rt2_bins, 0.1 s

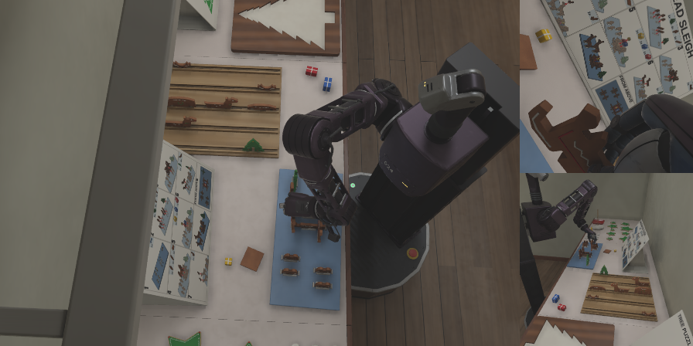R 364 -121 138, -20 -37 -91, 81 -59 6, 3, tips 13 32 104, 20 47 105, 6 48 104, -9 35 47, -18 35 42. Base. Camera 702 163 1485, -23 -29 -93, -80 60 0

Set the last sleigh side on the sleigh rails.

0 125 131 117 129 129 124 255 128 128 128 128 128 128 128 128 128 128 128 128 128 128 128 128 128 128
